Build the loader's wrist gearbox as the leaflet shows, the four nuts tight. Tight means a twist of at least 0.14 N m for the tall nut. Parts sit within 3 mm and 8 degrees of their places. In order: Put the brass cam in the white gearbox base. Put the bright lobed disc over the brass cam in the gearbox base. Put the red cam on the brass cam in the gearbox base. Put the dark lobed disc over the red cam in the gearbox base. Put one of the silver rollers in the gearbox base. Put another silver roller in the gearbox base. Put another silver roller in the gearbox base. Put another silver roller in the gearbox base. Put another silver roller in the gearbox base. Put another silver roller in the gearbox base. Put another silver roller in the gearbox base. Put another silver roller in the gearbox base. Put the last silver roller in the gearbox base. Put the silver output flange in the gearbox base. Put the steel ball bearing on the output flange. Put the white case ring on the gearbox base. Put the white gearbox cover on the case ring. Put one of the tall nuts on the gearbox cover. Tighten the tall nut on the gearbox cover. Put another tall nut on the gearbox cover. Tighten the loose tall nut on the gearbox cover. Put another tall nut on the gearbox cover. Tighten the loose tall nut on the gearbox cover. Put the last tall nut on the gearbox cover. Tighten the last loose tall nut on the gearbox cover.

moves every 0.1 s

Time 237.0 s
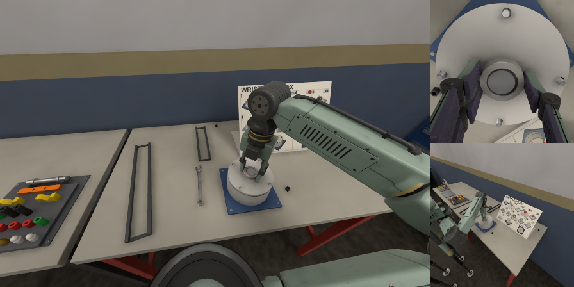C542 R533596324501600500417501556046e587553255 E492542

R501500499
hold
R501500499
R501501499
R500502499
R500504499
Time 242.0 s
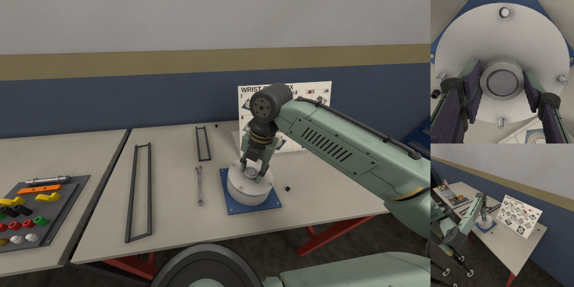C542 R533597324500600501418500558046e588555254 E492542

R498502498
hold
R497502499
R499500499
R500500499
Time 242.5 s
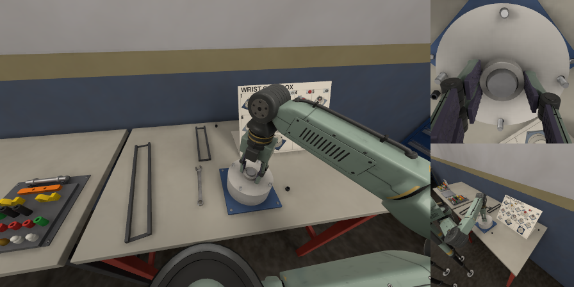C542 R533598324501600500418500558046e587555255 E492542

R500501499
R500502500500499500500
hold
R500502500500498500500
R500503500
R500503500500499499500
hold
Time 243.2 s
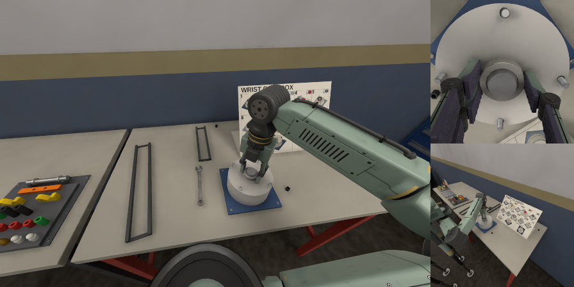C542 R533598325502600501418501557046e588555255 E492542

hold
R500503500499499500500
R500502499
hold
R499502500
hold
R500502501
hold
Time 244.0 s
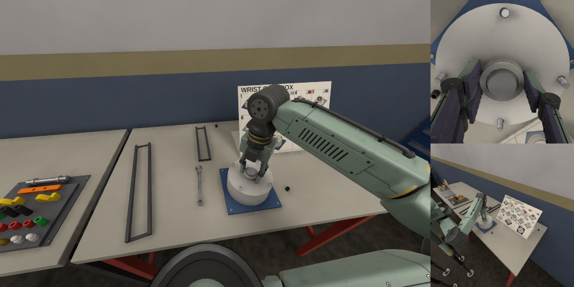C542 R533598325502600500418501557046e588555255 E492542

R501501500
hold
R501502500
R501502499
R501502498
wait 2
R500502497
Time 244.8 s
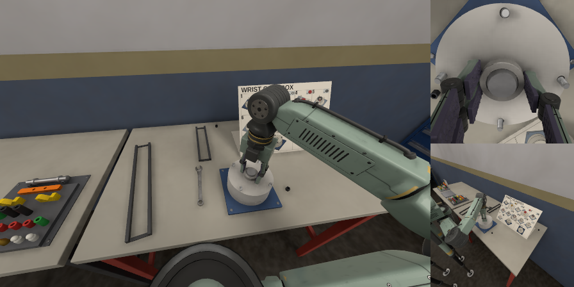C542 R533598324502600501418501557046e588555255 E492542

R499502497
hold
R499501498
R498502499
hold
R498502500
R498502501
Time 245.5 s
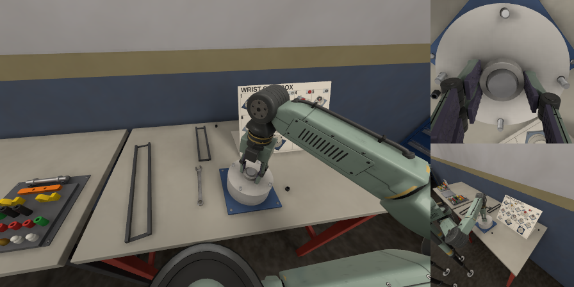C542 R533598324502600501418501557046e588555255 E492542

hold
R498501502
R499501502
R500502502
R501502502
R501502503
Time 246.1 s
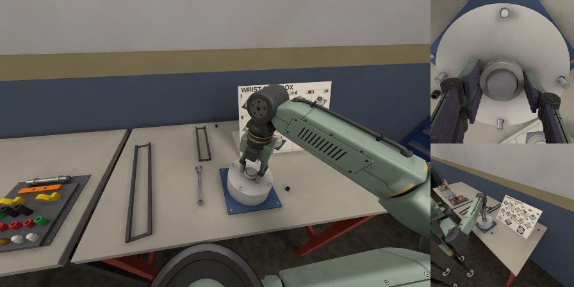C542 R533598325502600500418502557046e588555256 E492542

R502502502
R503501501
hold
R503502500
R503502499
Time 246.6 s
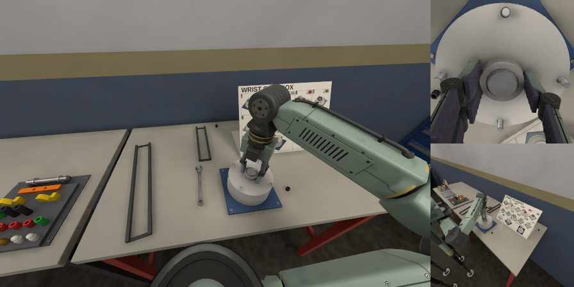C542 R533598325501600500418501557046e588556256 E492542

R503502498
R503502497
hold
R502501496
R501502496
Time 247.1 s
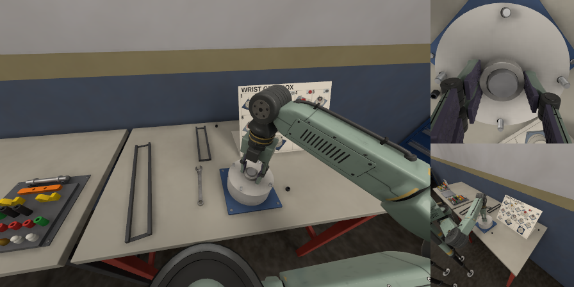C542 R533598324501600501418500557046e588556255 E492542

R500502497499499499500
R499502499499498499500
R499502500
R499502501
R499502502
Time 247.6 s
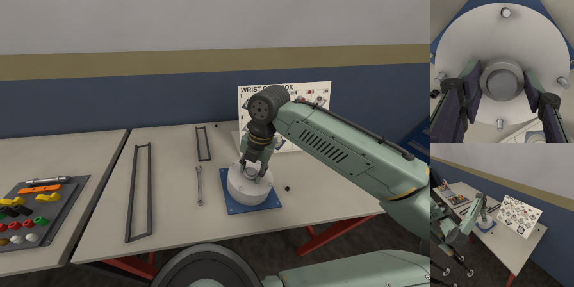C542 R533598325501600501417501556046e588556255 E492542

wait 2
R500502502
R499502501
R498502502
R497502502
hold
R496502503
R495502504
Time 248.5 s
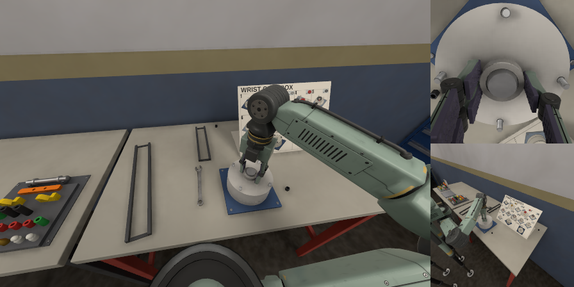C542 R533598325501600500417501556046e588556256 E492542

R495502503500498500500
R500500500500500500500
hold
R500500500
hold
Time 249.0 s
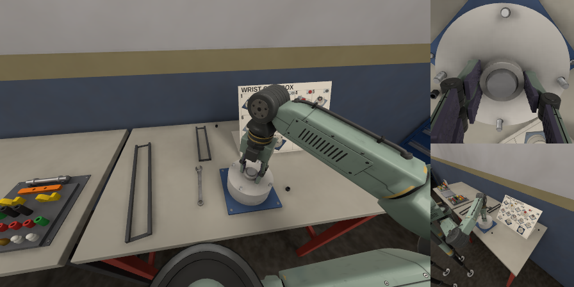C542 R533598325501600500418501557046e588556256 E492542

hold
R499500500500500500515
R500500500500500500510
hold
hold
hold
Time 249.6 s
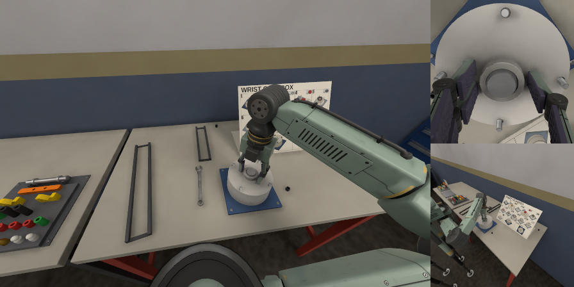C542 R533598325501600500418501557056e588556256 E492542

hold
R500498500
R500494501
R500487501
R499482500
R504483498500498500500e497488495
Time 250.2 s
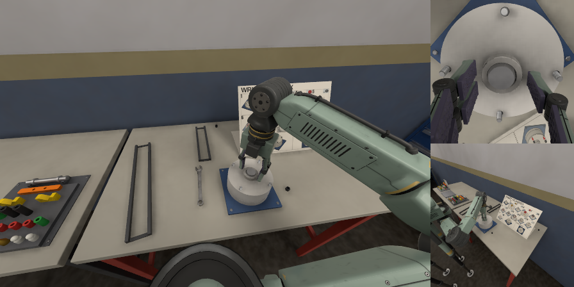C542 R533594325501600500418501557056e587554257 E492542

R512490498500495500500e497486485
R525497497500491500500e500495478
R539501495499486500500e501501472
R550502494499482501500e502505467
R556502493500479501500e498499466
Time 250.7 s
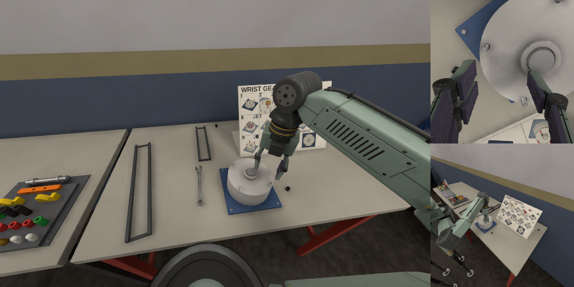C542 R545591323501600500410501543056e587552245 E492542

R554507495500479500500e500505471
R546518496500483499500e502514482
R534528498500487499500e505523487
R520532499500493500500e504521493
R508527500500497500500
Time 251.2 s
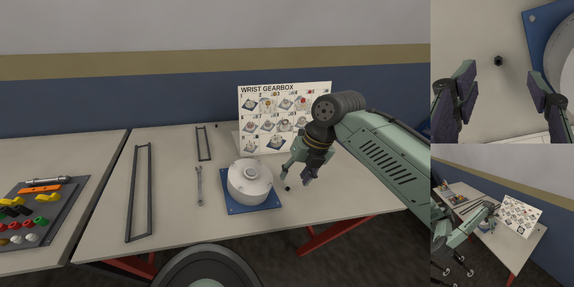C542 R568601321499600500401500514056e588559235 E492542

R503517501500499499500
R501508501
hold
hold
hold
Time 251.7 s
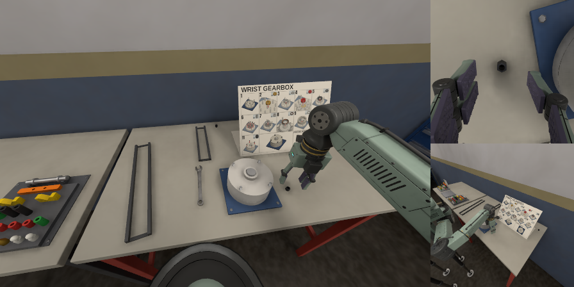C542 R569605321500600500401500513056e589562235 E492542

R500503500500500500470
R501506500
R500510500
R500513500
R499516500e501506498
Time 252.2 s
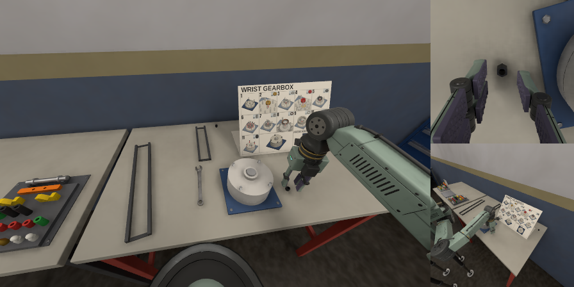C542 R569610321500600500401500513029e589564235 E492542

R499516500e501506497
R500514500501500500500e500505498
R500511500
R500507500
R500505500
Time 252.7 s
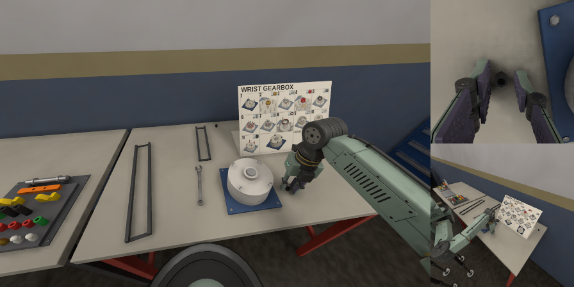C542 R569616321500600500401500513026e589567234 E492542

hold
hold
hold
R500500500500500500473
hold
hold
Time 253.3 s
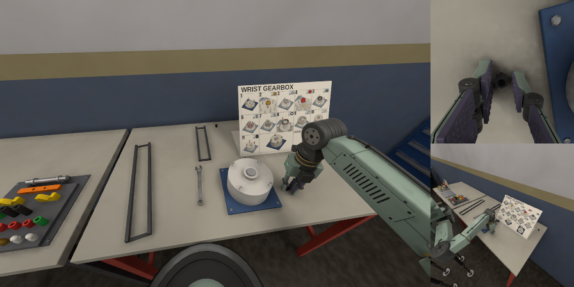C542 R569616321500600500401500513021e589567234 E492542

hold
hold
hold
R500497500
R500493501
